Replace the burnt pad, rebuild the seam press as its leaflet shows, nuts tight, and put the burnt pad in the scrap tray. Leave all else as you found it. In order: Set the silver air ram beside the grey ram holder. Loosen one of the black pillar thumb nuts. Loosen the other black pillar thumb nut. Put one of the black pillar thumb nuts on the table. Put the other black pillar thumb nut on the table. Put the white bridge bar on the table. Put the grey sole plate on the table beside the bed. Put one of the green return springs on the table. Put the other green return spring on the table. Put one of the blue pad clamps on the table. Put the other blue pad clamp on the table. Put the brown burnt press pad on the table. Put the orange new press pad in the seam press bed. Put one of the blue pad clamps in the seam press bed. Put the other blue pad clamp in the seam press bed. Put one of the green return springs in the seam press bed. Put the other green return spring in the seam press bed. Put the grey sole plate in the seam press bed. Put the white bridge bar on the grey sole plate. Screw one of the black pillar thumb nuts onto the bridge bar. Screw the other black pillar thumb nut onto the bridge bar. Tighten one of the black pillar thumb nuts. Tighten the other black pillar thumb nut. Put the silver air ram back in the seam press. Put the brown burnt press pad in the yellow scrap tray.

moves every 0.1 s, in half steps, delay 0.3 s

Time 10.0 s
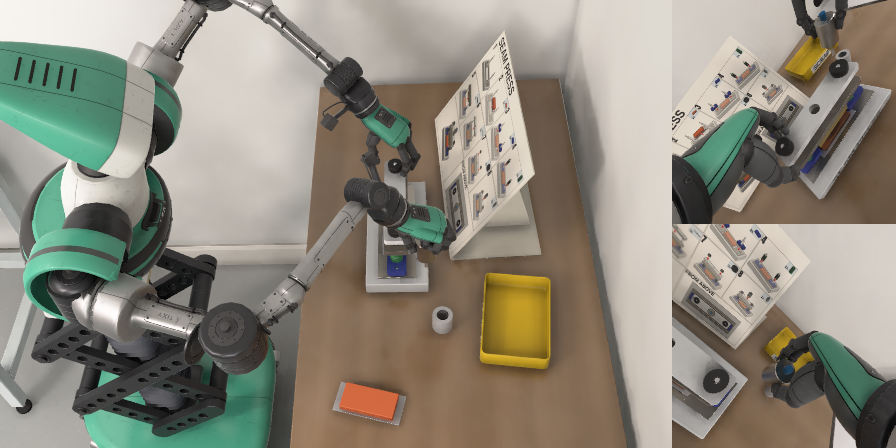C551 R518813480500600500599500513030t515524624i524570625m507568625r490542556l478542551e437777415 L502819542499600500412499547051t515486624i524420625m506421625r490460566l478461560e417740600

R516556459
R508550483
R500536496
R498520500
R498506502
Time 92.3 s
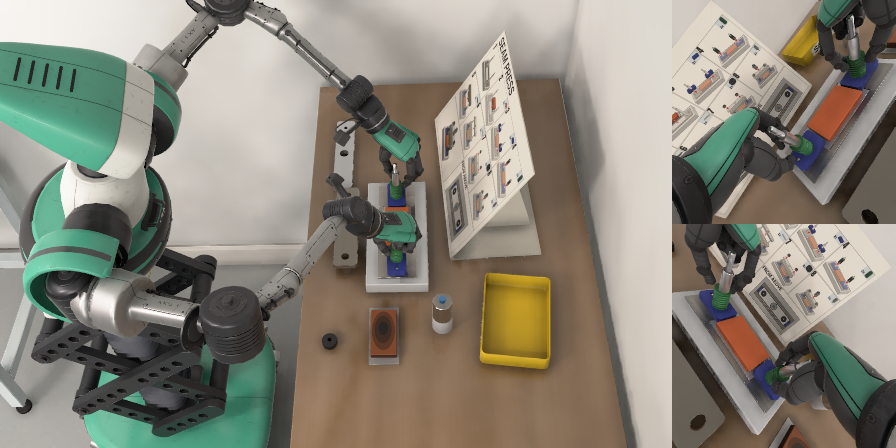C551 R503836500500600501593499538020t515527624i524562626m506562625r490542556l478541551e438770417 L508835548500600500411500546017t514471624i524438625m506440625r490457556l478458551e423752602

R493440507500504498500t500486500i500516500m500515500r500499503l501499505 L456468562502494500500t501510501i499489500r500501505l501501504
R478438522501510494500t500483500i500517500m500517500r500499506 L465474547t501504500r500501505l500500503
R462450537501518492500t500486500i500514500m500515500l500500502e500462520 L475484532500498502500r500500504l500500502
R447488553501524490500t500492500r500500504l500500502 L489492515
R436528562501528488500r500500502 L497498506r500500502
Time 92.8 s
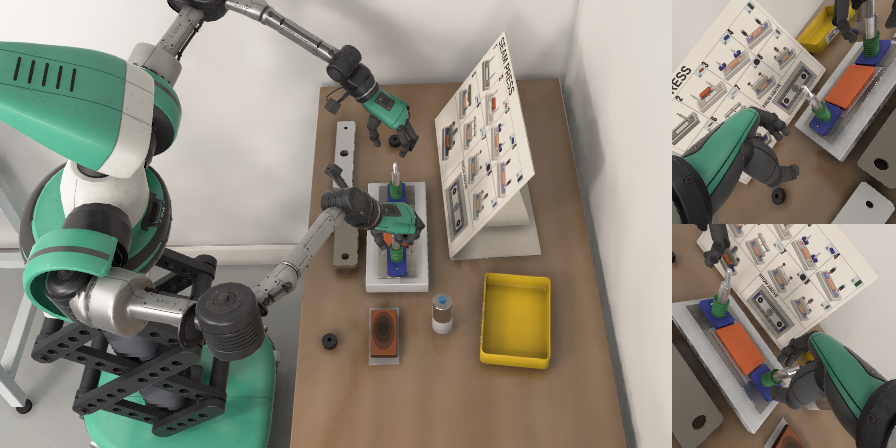C551 R503828500501600501593498537043t515517624i524575626m506575626r490541559l478539554e437767417 L502829566501600500410501543051t515487624i524421626m506421625r490460561l478460556e408755614

R432556566501528486500r500500502l501500502 Lr500500501l501500501
R434570562501528488500
R434574560501526488500l501500502
R438570556503524488500
R451554546503520490500
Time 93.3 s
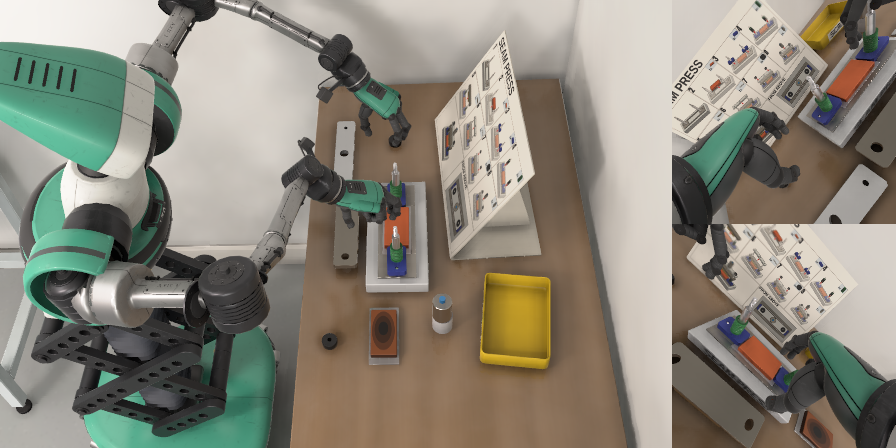C551 R489828514512599501598488516071t515504624i524589626m506590625r490540565l478539558e440763428 L499826571500600500409500542053t515487624i523419625m506419626r490460566l478460558e404757617

R467536529501514494500e501538548
R483518512e500528522
R494506503
R500498500500500500500
hold
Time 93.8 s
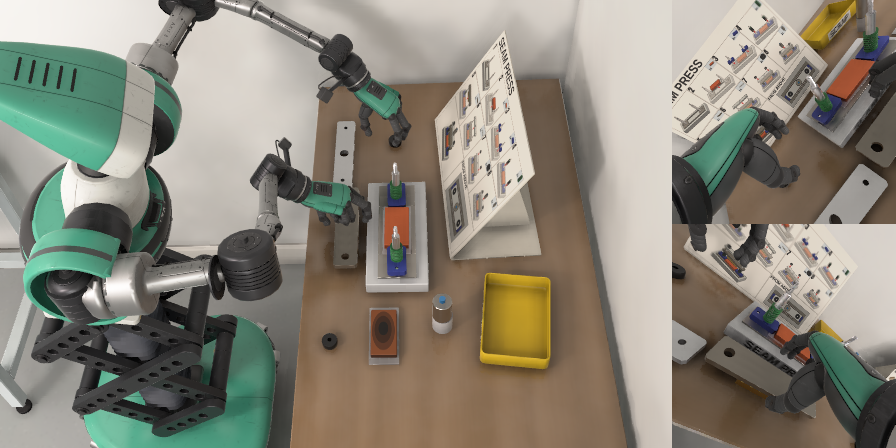C551 R476844527521598500598479496071t515504624i524589626m506590625r490540566l479539560e443773447 L499826571500600500409500542053t515487624i523419625m506419626r490460566l479460559e404757617

R500502500
R498514498500500504500
R496526498501500506500
R496528498501500506500
R496522500
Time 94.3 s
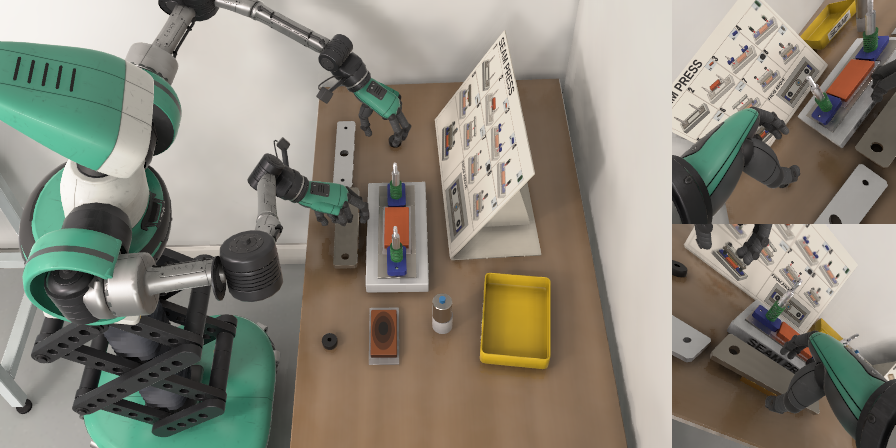C551 R475845528521598499598479496071t515504624i524589626m506590625r490540566l479539560e442774448 L499827571500600500409500542053t515487624i523419625m506419626r490460566l479460559e404757617

R490512499499500506500
R484502500499500510500
R482496500501500514500 L498498500
R480496500500500516500i500498500m500498500
R482496500500500518500m500496500
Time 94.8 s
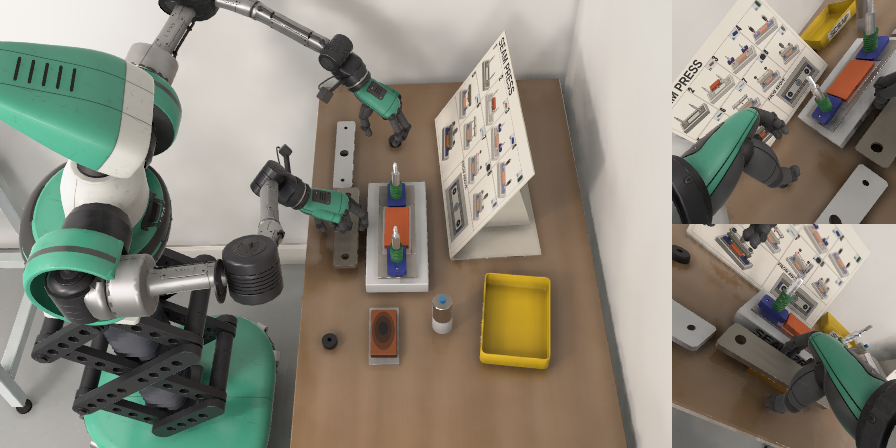C551 R474851527516599500599484496071t515504624i524589626m506590625r490540566l479539560e443777448 L499827571500600500409500542053t515487624i523419625m506419626r490460566l479460559e404757617

R488496501500500516500i500497500
R502498500501500510500i500497500
R512500499i500496500m500496500
R510500497
R504498498i500500499m500500499
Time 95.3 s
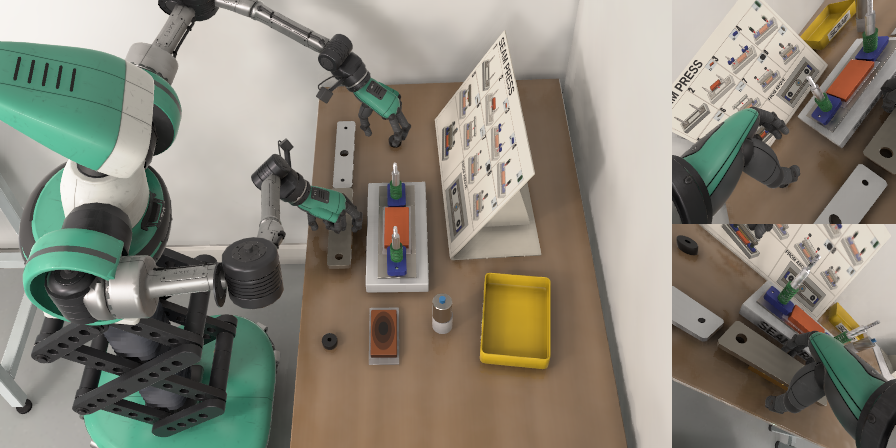C551 R470850527502600500600498495073t515504624i524591625m506591626r490540566l479539560e443777446 L499826571500600500409500542053t515487624i523419625m506419626r490460566l479460559e404757617

Ri500502500m500501500
Ri500502500m500502500
Rt500503500i500495500m500497500
R504500500t500508500i500489500m500491500
R506500501t500512500i500487500m500488500
Rt500511500i500488500m500488500
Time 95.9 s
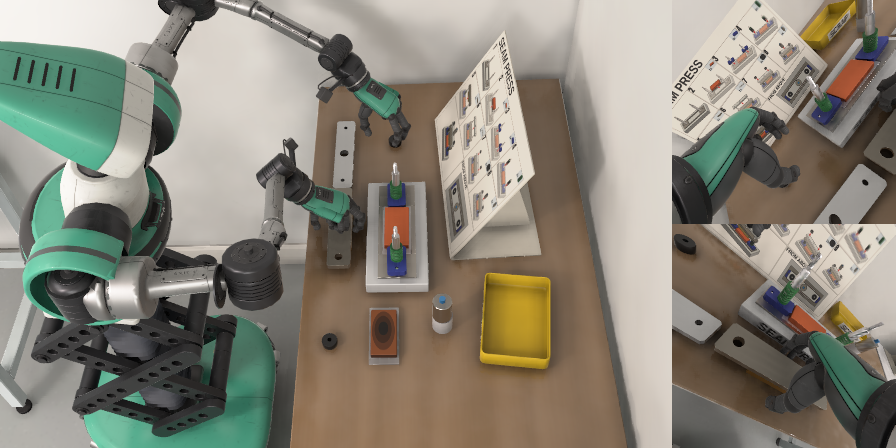C551 R471850527500600500600500495071t515504624i524590625m506589625r490540566l479539560e443777446 L499826571500600500409500542053t515487624i523419625m506419626r490460566l479460559e404757617

Rt500511500i500502500m500501500
Rt500505500i499500500m500499500
Rt501516497i499491498m500491497r500500499l500500499
Rt503533490i498479496m499478493r500500497l500500497
Rt505545481i498472493m499472490
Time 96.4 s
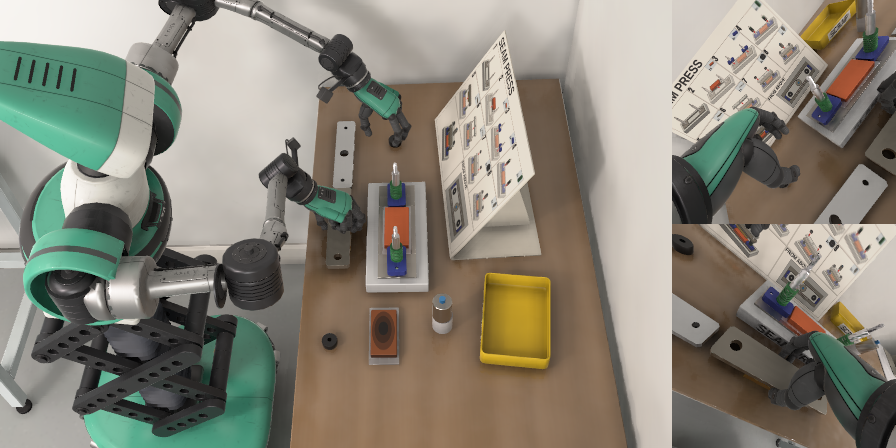C551 R472850527501600500600499495048t515516625i524578626m506578626r490540566l479539560e443777446 L499826571500600500409500542053t515487624i523419625m506419626r490460566l479460559e404757617

Rt505545481r500500497l501500497
Rt505547479i497472492m499472490r500500497l501501498
R498492500l501501498
R500482500r500500497l500500498
R508462497500500500500
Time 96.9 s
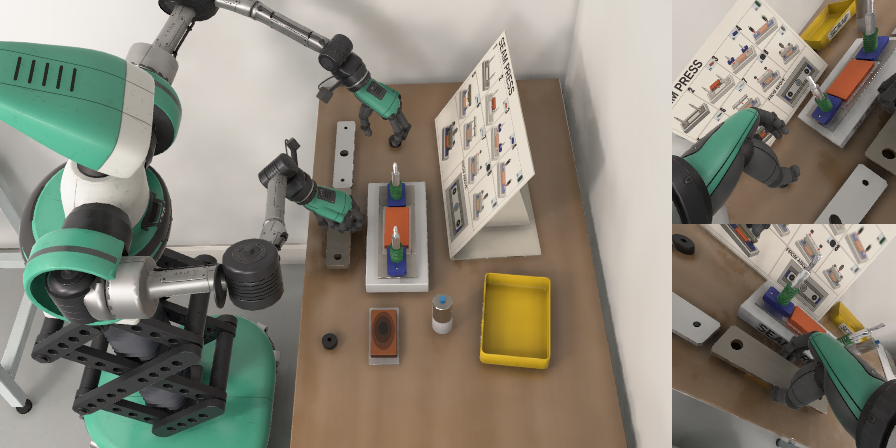C551 R472850527500600500600500495043t515519624i524577625m506577625r490540563l479539557e443777446 L499826571500600500409500542053t515487624i523419625m506419626r490460566l479460559e404757617

R520438496i499473493r500501497l500500498
R537412491t505546481i499474494m500475491l500501498
R549402491t504545482i499475494m500476491r500501498l500501498
R557400489t504543484i498477495m500477492r500501498
R559404488t503540486i498478495m500478493l500501499
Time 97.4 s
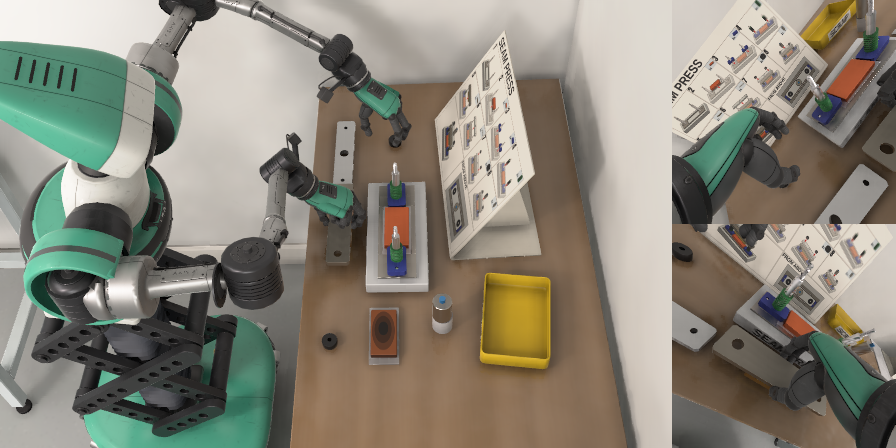C551 R474844527500600500600500496043t515518624i523576625m505576625r490540559l479540553e443774445 L499826571500600500409500542053t515487624i523419625m506419626r490460566l479460559e404757617

R557406487t503537487i498480495m500480493r500501499
R555416489t503535489i498481496r499502499
R557442487t502533490i498482496m499481494
R559468488
R553488489t503534490
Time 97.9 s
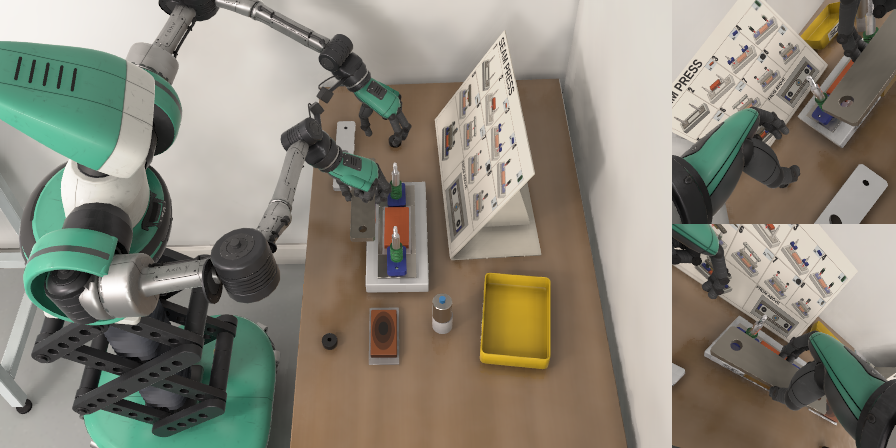C551 R489820524500600500600500495044t515518624i524576626m507577626r490542556l478542551e442764442 L499827571500600500409500542053t515487624i523419625m506419626r490460566l479460559e404757617

R541496492t503537487i498480495m499480493
R523496494t504541485i498478494m499478492
Rt504542484
Rt504545483i498476494m499476491
Rt504545482
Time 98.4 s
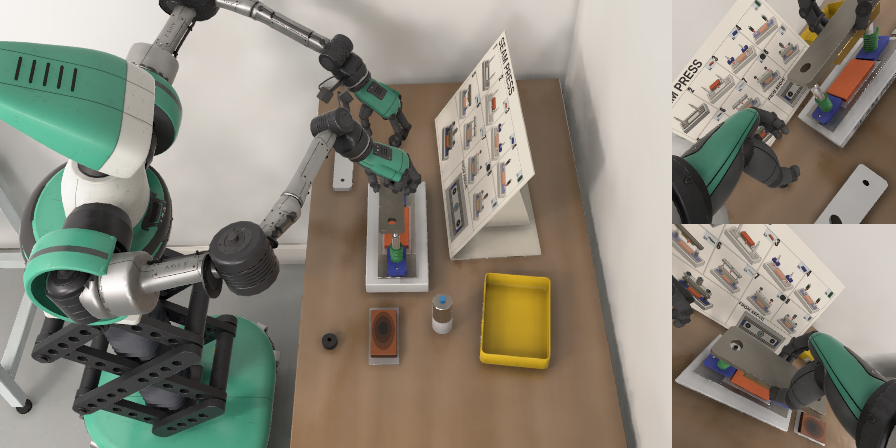C551 R503813521499600500600501495044t515518624i523576626m506576626r490543556l478542551e441763444 L499827571500600500409500542053t515487624i523419625m506419626r490460566l479460559e404757617

Rm500476491
R498494500t504544483i498477494m500477491
R496494500t504542484m500478492
Rt504541485i498478495
hold
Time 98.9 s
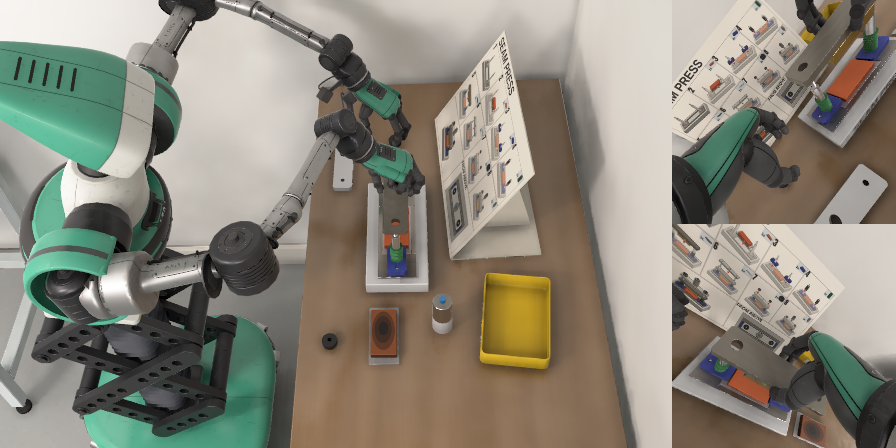C551 R504813521500600500600500495043t515518624i523576626m506576626r490543556l478542551e441763444 L499826571500600500409500542053t515487624i523419625m506419626r490460566l479460559e404757617

Rt503540486i499479495m499479492
Rt503539487i499480495
Rt503538487m499480493
R496500500m500480493
R496510500t503537488i498481495
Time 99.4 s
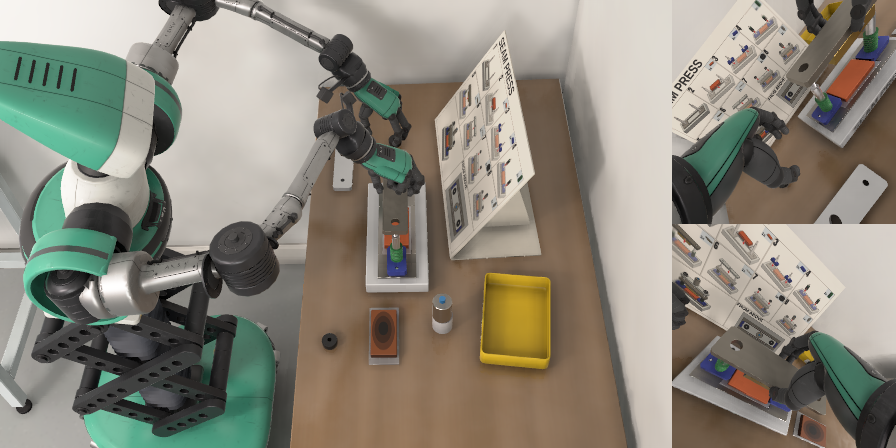C551 R504814521500600500600500495043t515517624i524576626m506576626r490543556l478542551e441764444 L499826571500600500409500542053t515487624i523419625m506419626r490460566l479460559e404757617

R496522500498500498500
R496530500
R496530502
R498520502
R498506502
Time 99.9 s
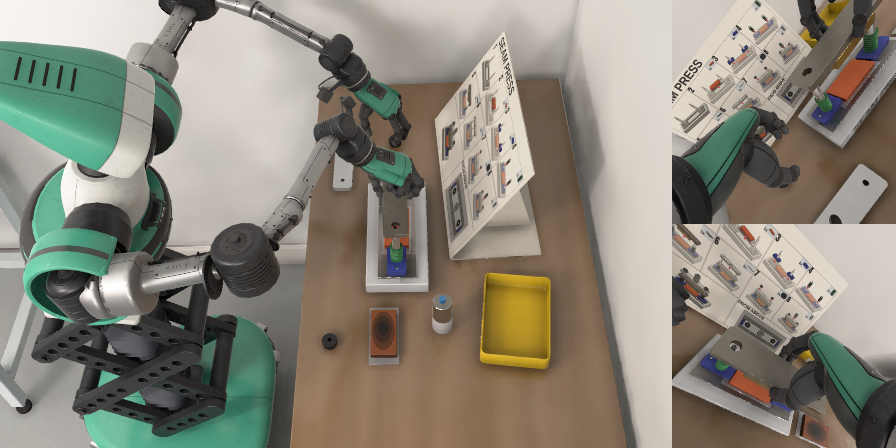C551 R504817521501600500600499495044t515517624i524576625m507576626r490543556l478542551e442765444 L499826571500600500409500542053t515487624i523419625m506419626r490460566l479460559e404757617

R496498500
Rt503538487
hold
hold
Rt503539486i498480495
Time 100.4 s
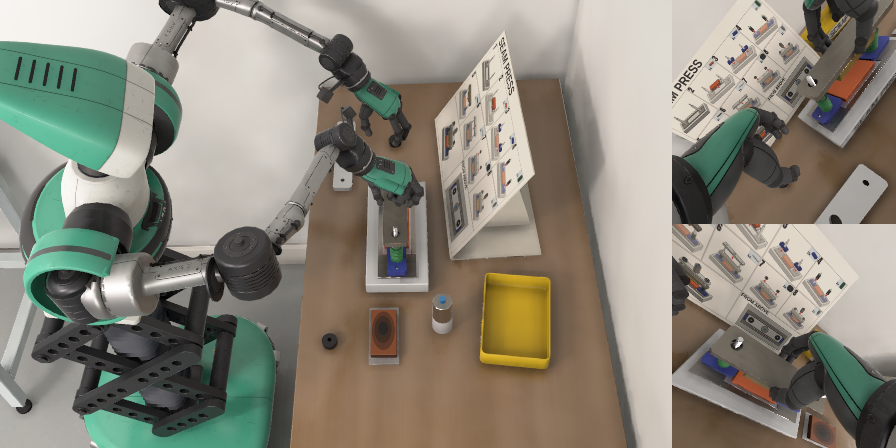C551 R504823521501600500600499495044t515517624i524576625m507576626r490543556l478542551e442767444 L499827571500600500409500542053t515487624i523419625m506419626r490460566l479460559e404757617

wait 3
R498508500
R498524498
R498528498
R498520500500500500500t503539486m499479492
R498512500
R496510500
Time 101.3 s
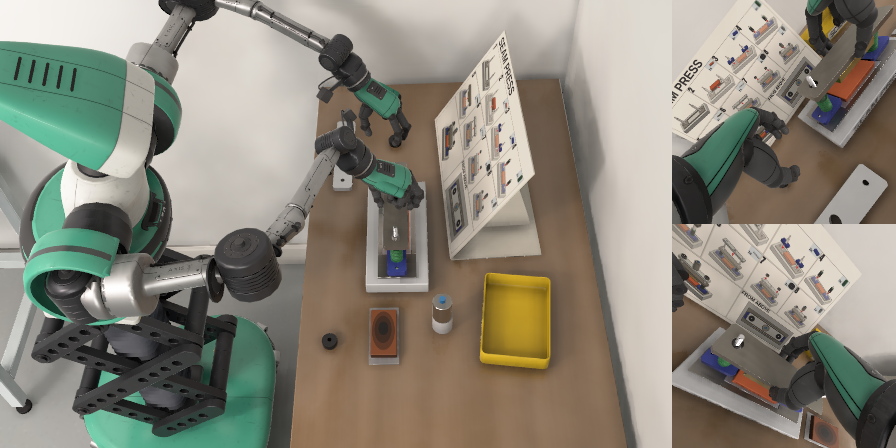C551 R504826521501600500600499495044t516518624i524576625m507576626r490543556l478542551e442769444 L499826571500600500409500542053t515487624i523419625m506419626r490460566l479460559e404757617

R498504500
Rt503541486i497479495m499478492
hold
hold
R498498500t501522495i499489498m499489497 L483514510500492500500t500505500i500495500m501495500
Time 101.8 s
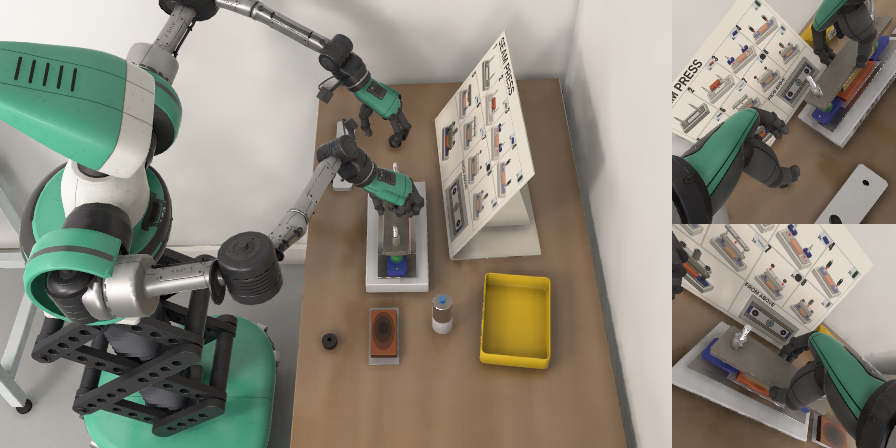C551 R504831521501600500600499495044t516517624i524576625m507576626r490543556l478542551e442771445 L499827571500600500409500542053t515487624i523419625m506419626r490460566l479460559e404757617

Rt501500500i501500500m500499500 L464532521500484500500t500506500i500494500m501494500
R498496500t500499500i501501500m500501500 L445548531500474500500
R498494500t500499500i500502500m500501500 L432558540500468500500m500498500
R498492498t500499500i500502500m500502500 L426564541500466500500
R497486492t500498500i500502500m500502500 L426564535502468500500
R494470477500496500500t500491499i500507500m500508499r500498504l501498502 L441552527502474500500e423624503
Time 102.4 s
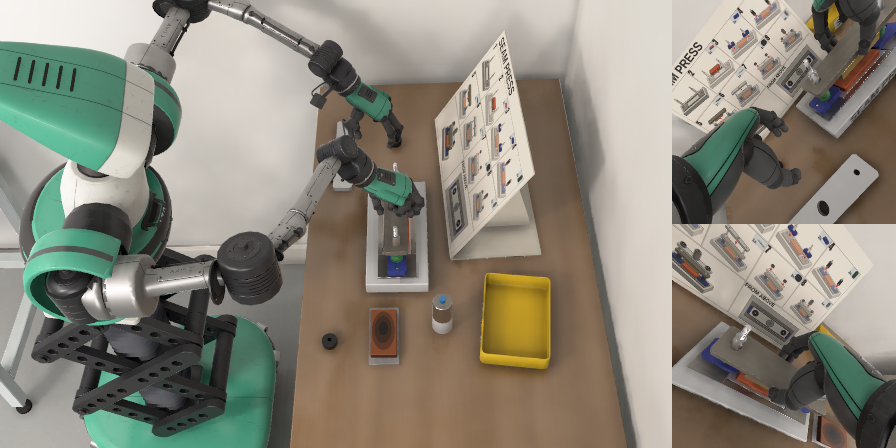C551 R504831521501600500600499495047t516515625i524578626m507578626r490543556l478542551e442771445 L492833575500600500405500531063t515492624i524414625m507414626r490460566l479460559e397762621

R490452459500490500500t500490500i500511500m500510500r500499504l500499503 L458538520502482500500
R488444433500486500500t499493500i499507500m500507500r500498507l501498506 L477518512502490502500
R486446412500482502500t499498500i499502500m500502500l500500504 L492506503
R485452402500478502500r500500503l500500502
R483464402500478502500t500501500i500499500r500500502l500500502
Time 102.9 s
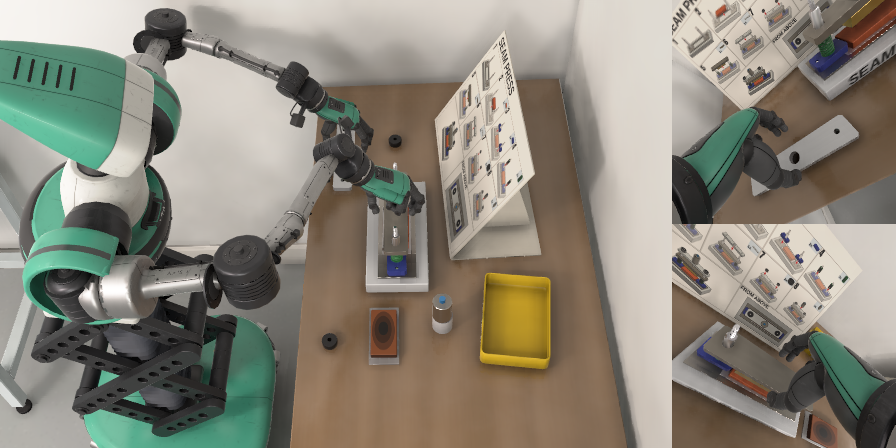C551 R503825517501600500600499499063t516508624i524585626m507586625r490541559l478540553e442768438 L476847584501600500400501506064t515493624i524414625m506413626r490460566l479460559e377791625

R481494404500478502500r500500502
R483524408500478502500
R485544408500480502500r500500502l501500501 L500498500
R486548412500482502500
R489540429500484502500
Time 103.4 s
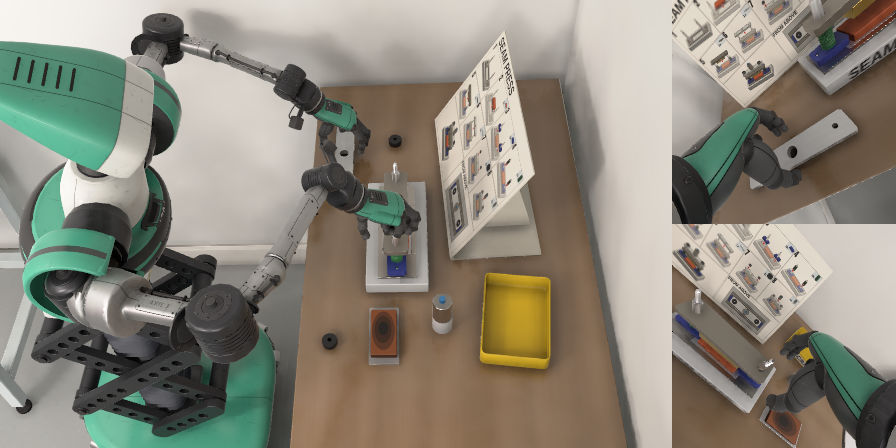C551 R498815492501600500598499517067t515506624i523587626m507588626r490541564l478540558e434764411 L475848584500600500400500505064t515493624i524414625m506413626r490460566l479460559e376792625

R491528451500488502500l500499501
R494516475
hold
hold
hold
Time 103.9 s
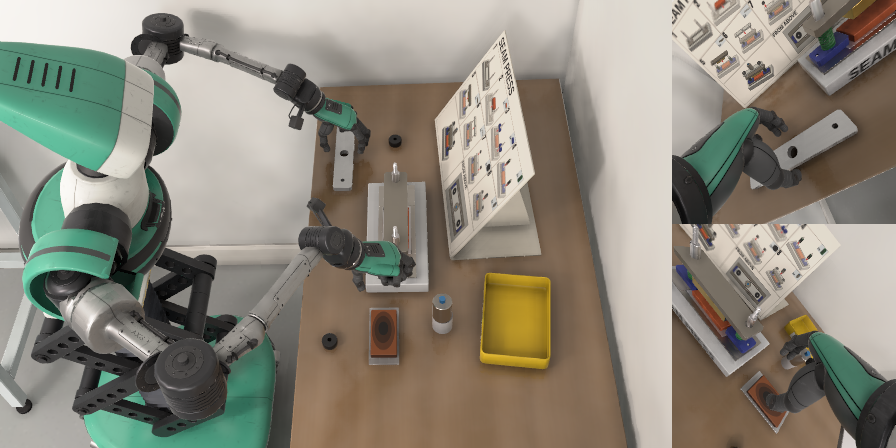C551 R495825472500600500595500533066t515506624i524587626m507588626r490541566l479539559e423770393 L475848584500600500400500505064t515493624i524414625m506413626r490460566l479460559e376792625

hold
hold
hold
R502500500 L500500498
hold
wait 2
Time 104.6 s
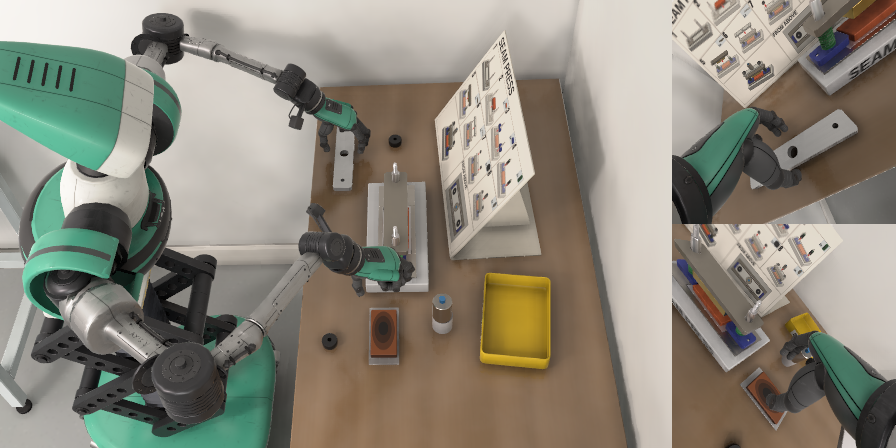C551 R495826471500600500594500533066t515506624i524587626m507588626r490541566l478539560e423771393 L475848584500600500400500505064t515493624i524414625m506413626r490460566l479460559e376792625

L498508500
L496518498
L496522498
L498518500500502500500
L500510500
hold
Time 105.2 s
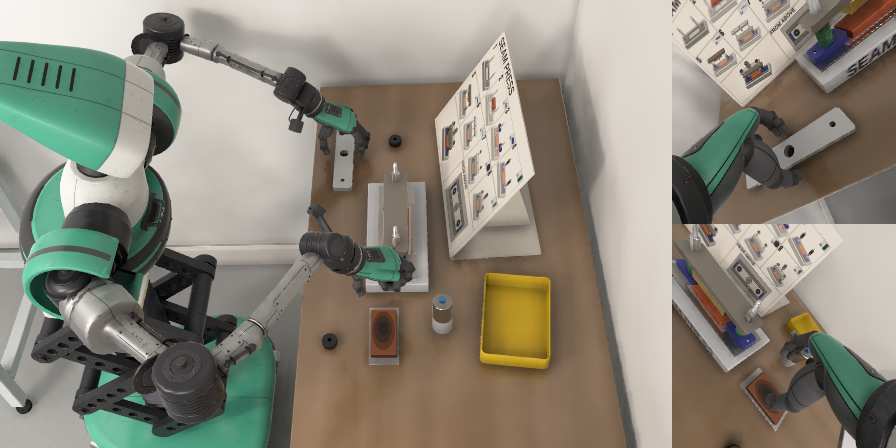C551 R495826471500600500594500533066t515506624i524587626m507588626r490541566l478539560e423771393 L475851583500600500400500505064t515493624i524414625m506413626r490460566l479460559e376792625

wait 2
L500500500t500493500i500506500m500506500
L500502502t500487500i500511500m500511500
Lt500487500i500512500m500512500
Lt500489500i500512500m500512500
Lt500494500i500507500m500504500
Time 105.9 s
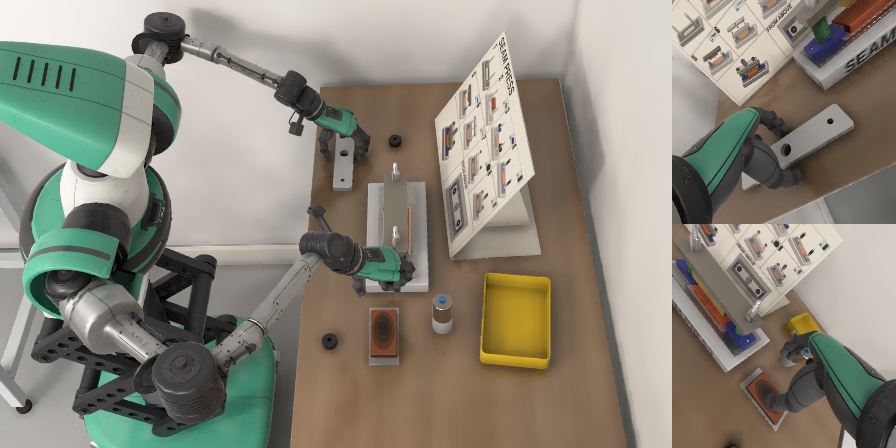C551 R495826471500600500594500533066t515506624i524587626m507588626r490541566l478539560e423771393 L475853583500600500400500506062t515492624i523415625m506415626r490460566l479460559e376792625

Lt500493499i500504499m500504498r500500499
Lt501481496i499507498m499508497r500500497l500500498
Lt502473493i498512497m499512496
Lr500500497l501500497
L500498500t503472492i499516497m500515496r500500497
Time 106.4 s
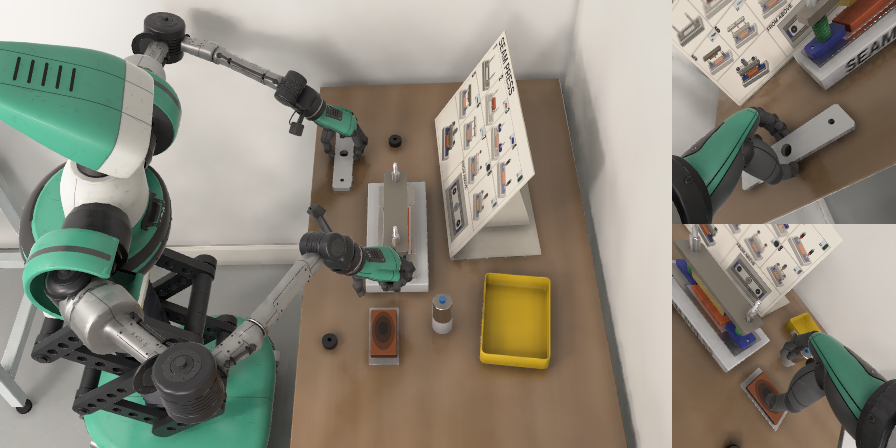C551 R495826471500600500594500533066t515506624i524587626m507588626r490541566l478539560e423771393 L475853584500600500400500506040t515481624i524426625m507426625r490460566l479460559e376792625

L500490502r500500497l501499498
L500480498r500500497l500500498
L508462483r500500497l500500498
L516444461
L526430440r500499498l500499498
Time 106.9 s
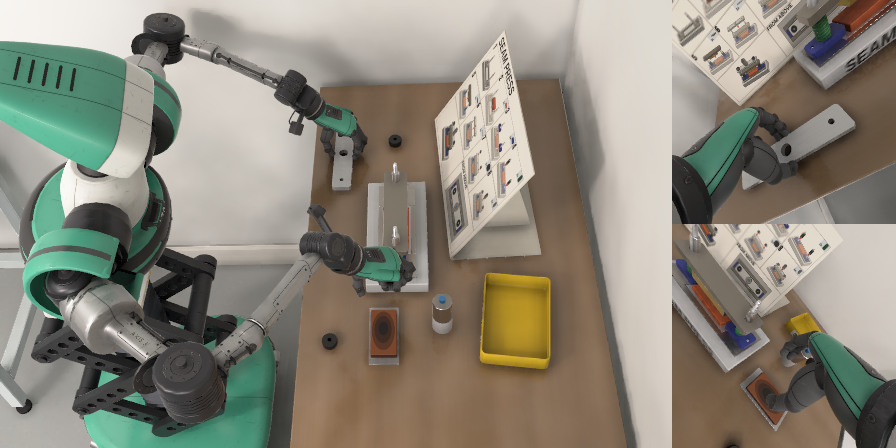C551 R495826471500600500594500533066t515506624i524587626m507588626r490541566l478539560e423771393 L475852584499600500400499506038t515480624i524427625m507426626r490460561l479460555e376792625

L533424427500498500500e589344490
L538422421
L538426417r499499499l500499499
L538424419
L536424421
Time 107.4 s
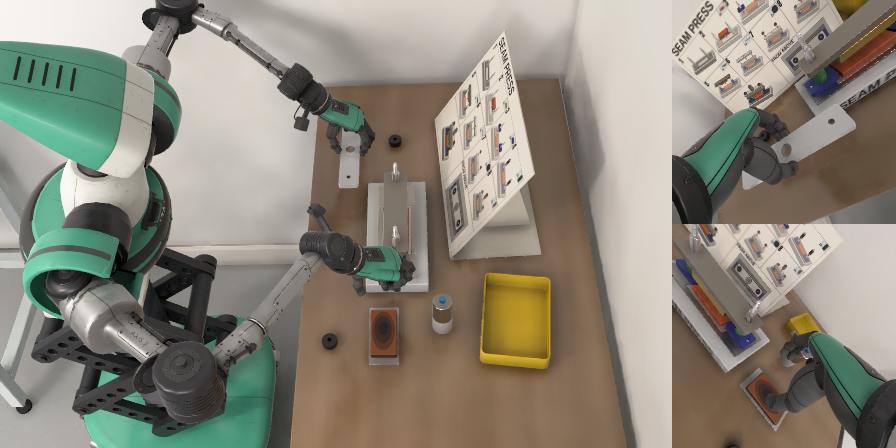C551 R495826471500600500594500533066t515506624i524587626m507588626r490541566l478539560e423771393 L481836571500600500400500505038t515480624i524427626m507427626r490459558l479459552e389770625

L536424421r500499499l500500499
L536430419
L541450411
L543474402e569476428
L544490400e574508437
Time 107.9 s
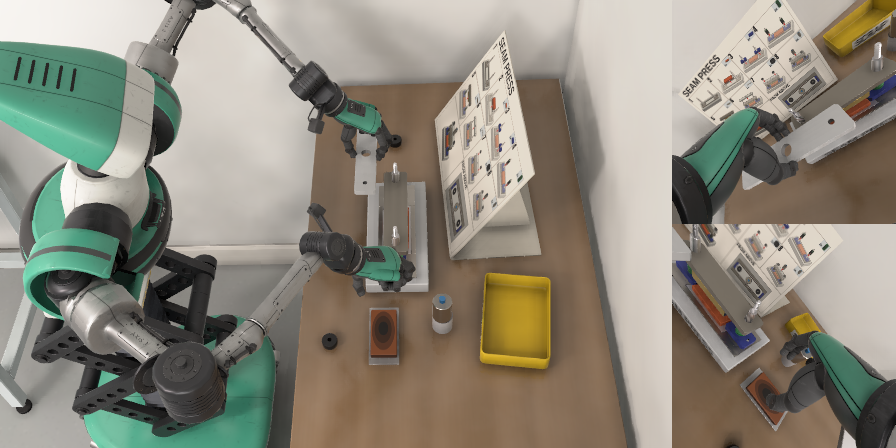C551 R495826471500600500594500533066t515506624i524587626m507588626r490541566l478539560e423771393 L491817549499600500400499505038t515480624i524427626m507427626r490458556l478458551e407745610

L541498405e571530446
L533504429e556534459
L522504454e535522471
L512502479
hold
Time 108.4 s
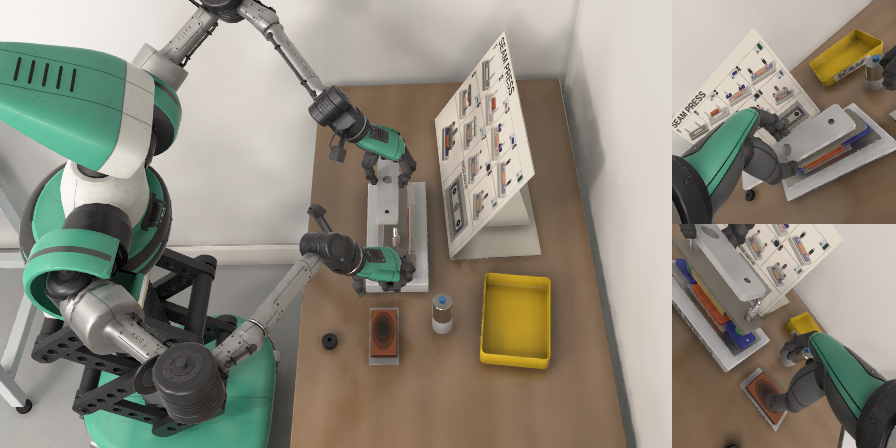C551 R495827471500600500594500533066t515506624i524587626m507588626r490541566l478539560e423771393 L502813523499600500400499505038t515480624i524427626m507427626r490458556l478458551e425742592

hold
hold
hold
hold
L498496502
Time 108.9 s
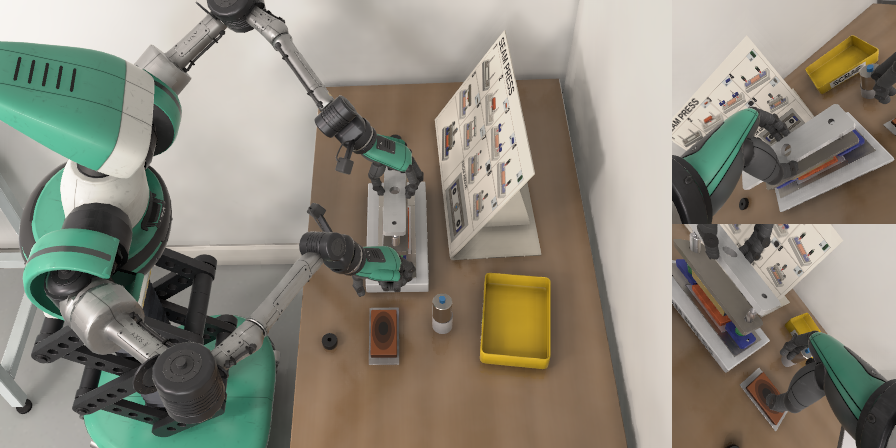C551 R495826471500600500594500533066t515506624i524587626m507588626r490541566l478539560e423771393 L504814519499600500400499505038t515480624i524427626m507427626r490458556l478458551e430745588

hold
L500496502
hold
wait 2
L498502500502498500500
L498508502e506512501
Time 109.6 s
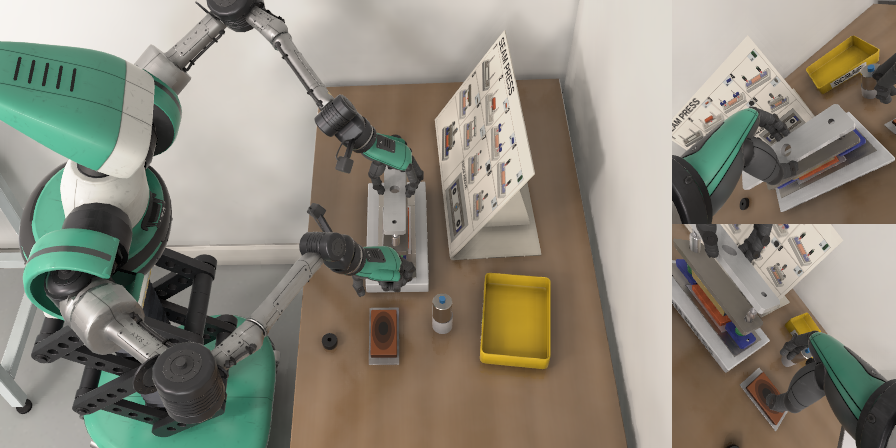C551 R495826471500600500594500533066t515506624i524587626m507588626r490541566l478539560e423771393 L504814520500600500400500505038t515480624i524427626m507427626r490458556l478458551e430745588

L498512502e508520505
L500512502t504471491r500499499e508520505
Le504510502
hold
hold
hold
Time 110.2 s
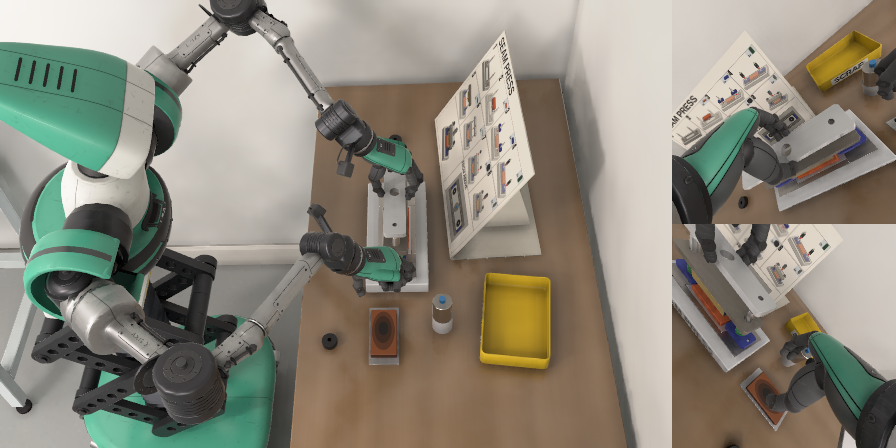C551 R495826471500600500594500533066t515506624i524587626m507588626r490541566l478539560e423771393 L504816520499600501400499504038t516480624i524427626m507427626r490458556l478458551e431748589

L498508498
L498518498
L498520500
L498514502
L498510502
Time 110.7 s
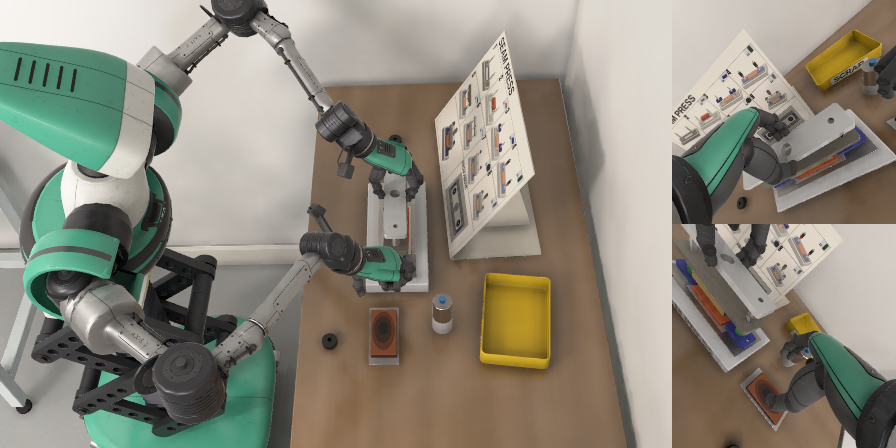C551 R495826471500600500594500533066t515506624i524587626m507588626r490541566l478539560e423771393 L504818520499600501400499504038t516479624i524426626m507426626r490457556l478458551e431748589

L500510502
hold
hold
hold
R487510493500502500500t500503500i500498500m499497500 Lt502478495i498512498m499511497
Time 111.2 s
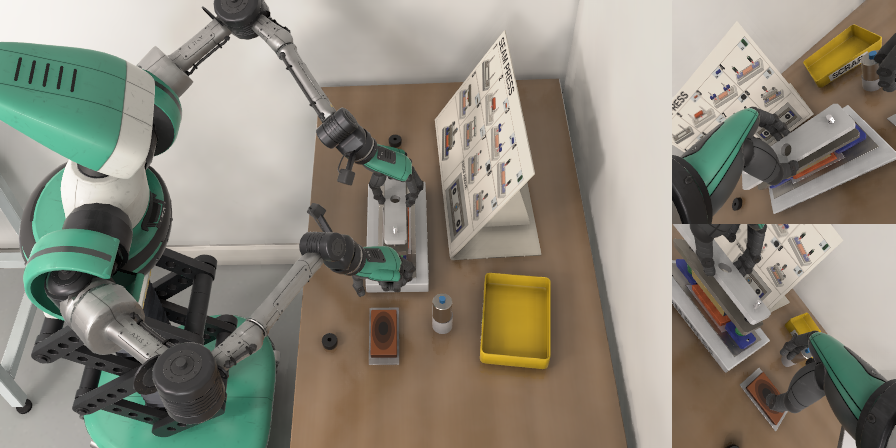C551 R495826471500600500594500533066t515506624i524587626m507588626r490541566l478539560e423771393 L504822520500600501400500504038t516480624i524426626m507426626r490457556l478458551e432750589

R469522483500504500500t500505500i500496500m499495500 Lt501493499i499504499m500504499
R452536475500506500500t500505500i500496500m500495500 Lt500501500i500499500m500499500
R443546470500508500500t500505500i500496500m500495500 L498498502t500501500i500499500m500499500
R435554468500508500500t500499500i501500500m500499500 L498496502t500501500i500498500m500498500
R431556465500508500500t500512499i500494500m500494499r500500499l500501499 L500494504t500502500i500498500m500498500
R433554468500508500500t500501500i500498500m500498500r500499500l501500500 L500482516500502500500t500506500i500495500m500495500r500501502l500501501
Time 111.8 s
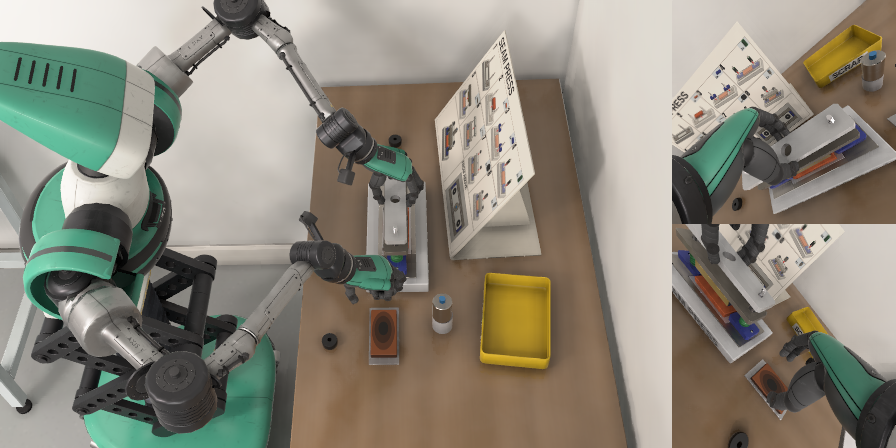C551 R489831468500600500595500530058t515510624i523584626m506583626r490541566l478539560e419773389 L504822520500600501400500504040t516481624i524426626m507426626r490457556l478458551e432750589

R441548470500508500500t500510499i499494499m500494499r500500499l501500499 L499472532500504500500t499509500i500491500m500491500
R454536478500506502500t500496500i500500499m500501500r500500501l501500500 L500474560500506500500i500493500m500493500r500501505l500501504
R467524485500504502500i500501500m500502500 L502482585500508500500r500501504
R484512495 L503490599500510500500t500501500r500501507l501501506
L502496603500510500500e448528565
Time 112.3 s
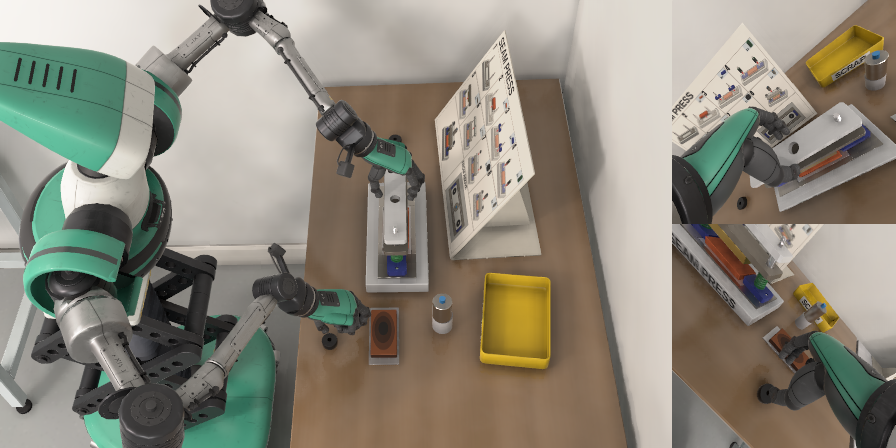C551 R472845460501600500597499523046t515517624i524579625m506578625r490540566l479539559e408779380 L504818524499600501400499505053t516487625i524419626m507419626r490458557l478459551e430749592

L503502599500510500500r500500504l501501504e452536558
R500498500 L501512595500510502500r500500502
Rr500500499 L500534586500510500500
L500554580500508500500
L502566581500508500500
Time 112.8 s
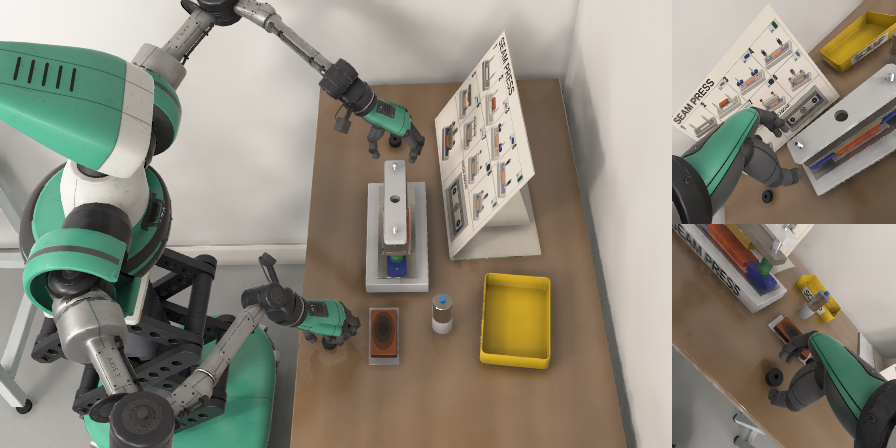C551 R468848458500600500598500521051t515514624i524580625m506580625r490540567l479539559e404780378 L505816548500600501401500514060t515491624i524415626m507415626r490459565l479461558e417755608

L504568583500508500500
L502568583500508500500e481522514
L500566580500508500500e483514510
L501562576500508500500e489512507
L501558570500508498500e497514506
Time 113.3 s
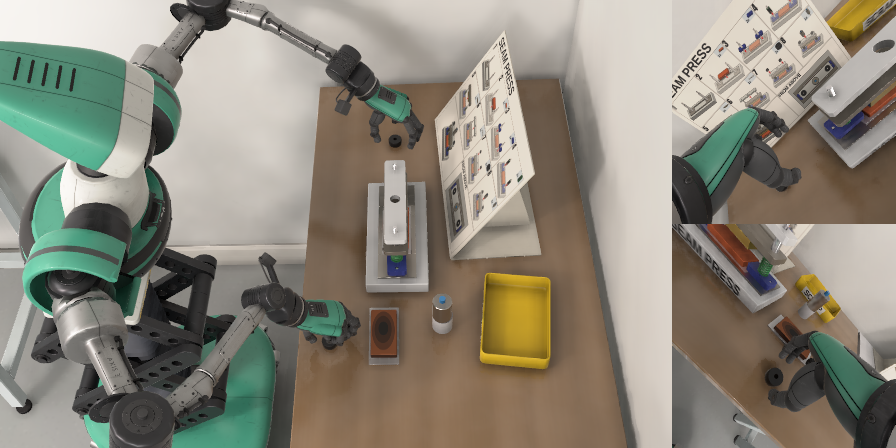C551 R468848458500600500598500521051t515514624i524580625m506580625r490540566l479539559e404780378 L505830571499600501403499522060t515491624i524415626m507415626r490460566l479461559e409764616

L501546556500506498500e502510502
L502530540500504500500e502506500
L502514522500502500500e502504500
hold
hold
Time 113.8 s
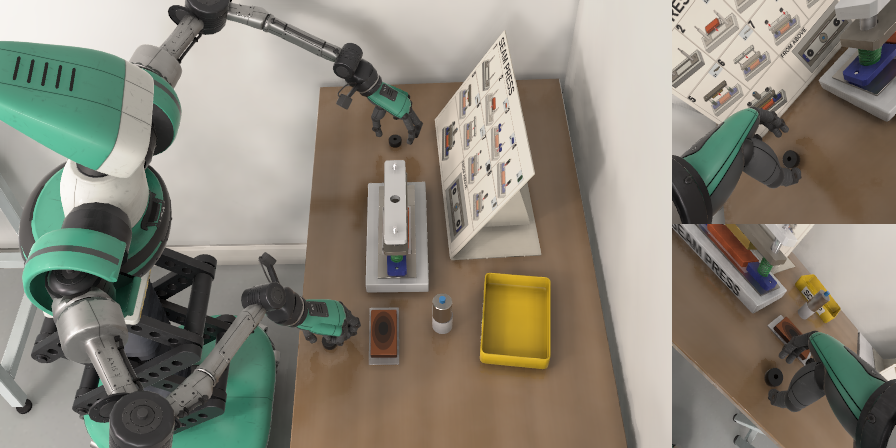C551 R468848458500600500598500521051t515514624i524580625m506580625r490540566l479539559e404780378 L506846590500600500404500529060t515491624i524415626m507415626r490460566l479461559e407767618

hold
R498500500
hold
hold
L498500498
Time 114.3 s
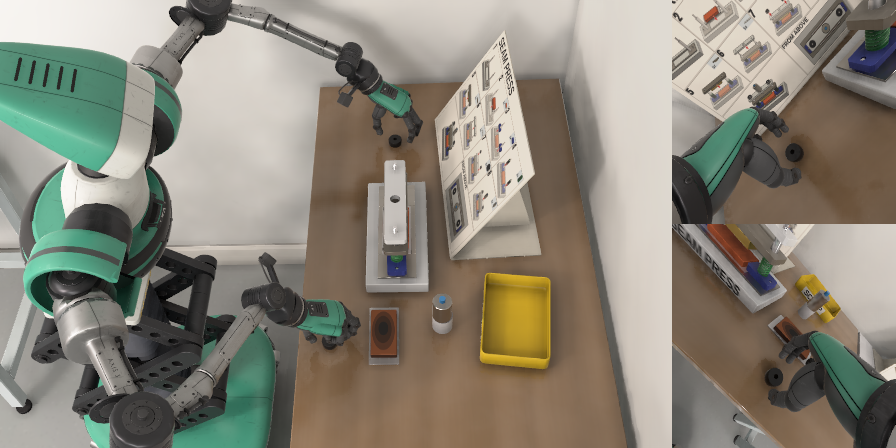C551 R468848458500600500598500521051t515514624i524580625m506580625r490540566l479539559e404780378 L506848593500600500405500530060t515491624i524415626m507415626r490460566l479461559e408768618

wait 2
L500500500
hold
R502504500 L500504500
R504512498 L500514500
R504520496 L500520502e509496495
